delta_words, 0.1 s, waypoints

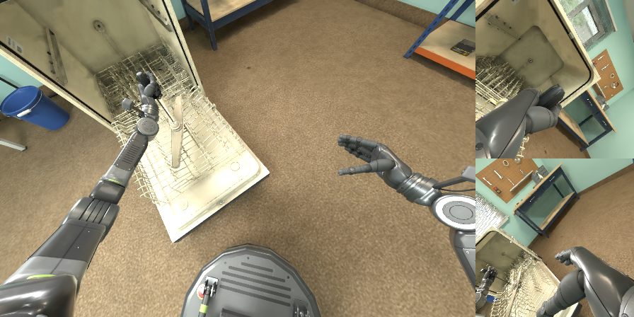R 248 424 191, -93 24 28, 32 15 94, 96, tips 15 -12 123, 21 106 124, 4 106 125, -13 107 122, -28 104 102. L -338 395 535, 59 -6 80, 81 9 -59, 0, tips 37 -77 93, 20 -41 68, 6 -38 67, -10 -36 58, -28 -33 56. Camera 800, -10 91 41, 99 11 0

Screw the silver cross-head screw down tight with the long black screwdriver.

R down 1 tipaway 0t500500500i500500500m500500500r500500500l500500500 L left 21 down 1 away 7 ccw 17t496494494i501500492m501497496r500494504l500500499
